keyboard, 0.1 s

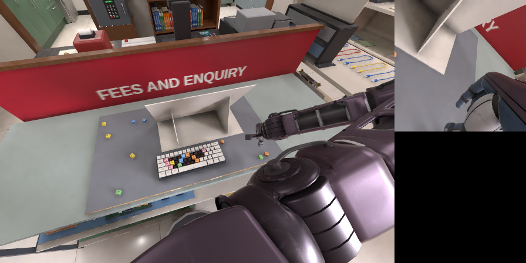R 258 520 326, 16 98 -13, 10 12 99, 14, tips 13 20 105, 13 58 105, 5 37 63, -9 34 55, -18 33 50. Base. Head -34 54. Camera 625, 0 81 58, 100 0 0

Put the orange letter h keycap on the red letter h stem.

> d12 f11 s4 i1 e6 l2 x1
